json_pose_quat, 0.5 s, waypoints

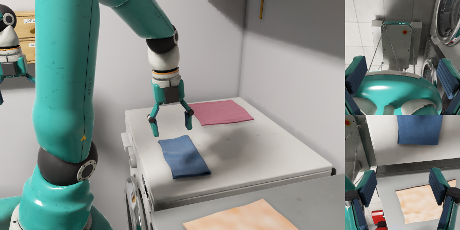R 193 -441 161, 0 -9 -100, -3 -100 9, 75. L 436 -48 190, 0 0 -100, 0 -100 0, 96. Camera -460 -263 506, 88 -24 -41, -27 -96 -1
{"right": {"position": [0.193, -0.441, 0.161], "rotation": [0.045, 0.999, -0.013, 0.000], "gripper": 0.075}, "left": {"position": [0.436, -0.048, 0.190], "rotation": [0.000, 1.000, -0.001, 0.000], "gripper": 0.096}}

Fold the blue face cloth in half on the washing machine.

{"done": true}
